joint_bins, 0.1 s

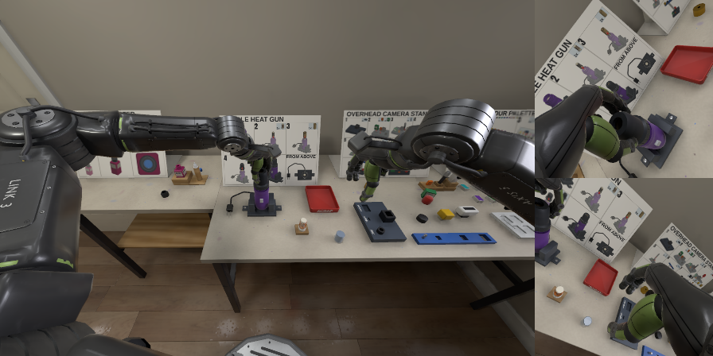R joints 86 42 -63 118 -114 95 -123, 467 -124 250, 0 0 -100, 98 21 0, 56, tips 15 11 124, 23 82 125, 6 82 125, -10 40 66, -22 39 60. L joints 110 43 -110 106 71 -57 57, 540 145 170, 0 0 -100, -97 24 0, 35, tips 15 -22 124, 24 -72 125, 5 -72 125, -10 -40 59, -21 -39 53. Torso joints 355. Base. Camera 105 20 552, 73 18 -66, 23 -97 0

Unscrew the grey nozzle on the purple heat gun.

128 128 128 128 128 128 128 148 128 128 128 128 128 128 128 128 128 128 128 128 128 128 128 129 116 126 126 125 104 170 55 128 128 128 128 128 128 128 128 128 128 128 128 128 128 128 128 128 128 128
